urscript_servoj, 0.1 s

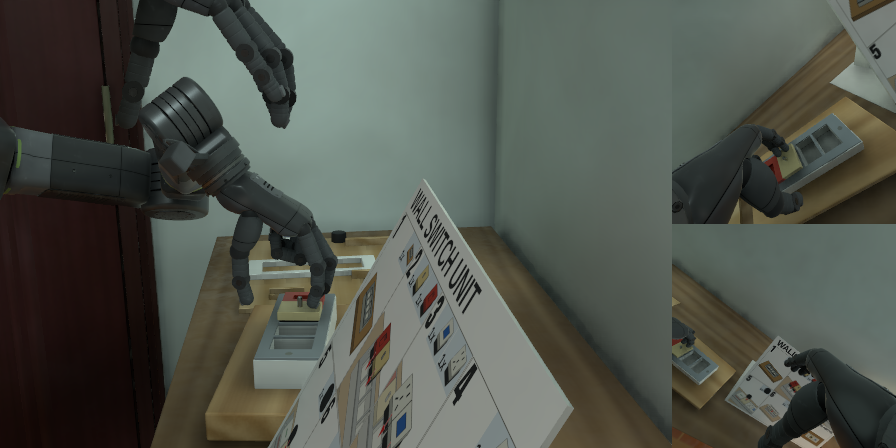R joints 134 45 -76 111 -87 102 -114, 434 -164 333, 0 0 -100, 100 0 0, 96, tips 15 -12 123, 21 106 124, 4 106 125, -13 107 122, -28 104 102. L joints 79 32 -59 122 49 -103 65, 480 85 94, -1 -1 -100, -99 11 1, 60, tips 15 -9 125, 24 -84 126, 6 -84 126, -10 -40 61, -21 -40 55. Torso joints 180. Base. Camera 508 -849 422, 4 97 -26, 100 -5 -3
servoj([2.3394, 0.7827, -1.3226, 1.9354, -1.5212, 1.7858, -1.9878]) # right
rq_move(0) # right
set_thumb([0.015, -0.012, 0.123]) # right
set_index([0.021, 0.106, 0.124]) # right
set_middle([0.004, 0.106, 0.125]) # right
set_ring([-0.013, 0.107, 0.122]) # right
set_little([-0.028, 0.104, 0.102]) # right
servoj([1.3777, 0.5648, -1.0233, 2.1318, 0.8467, -1.7939, 1.1366]) # left
rq_move(96) # left
set_thumb([0.015, -0.009, 0.125]) # left
set_index([0.024, -0.084, 0.126]) # left
set_middle([0.006, -0.084, 0.126]) # left
set_ring([-0.010, -0.040, 0.061]) # left
set_little([-0.021, -0.040, 0.055]) # left
set_torso([0.180])
set_base([0.000, 0.000, 0.0000])

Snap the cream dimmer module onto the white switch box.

servoj([2.3386, 0.7817, -1.3233, 1.9334, -1.5223, 1.7854, -1.9889]) # right
servoj([1.3591, 0.5701, -1.0340, 2.1339, 0.8291, -1.7788, 1.1367]) # left
rq_move(94) # left
set_thumb([0.015, -0.008, 0.125]) # left
set_index([0.024, -0.085, 0.126]) # left
set_middle([0.006, -0.085, 0.126]) # left
set_ring([-0.010, -0.041, 0.065]) # left
set_little([-0.021, -0.040, 0.057]) # left
set_base([0.000, 0.000, 0.0003])
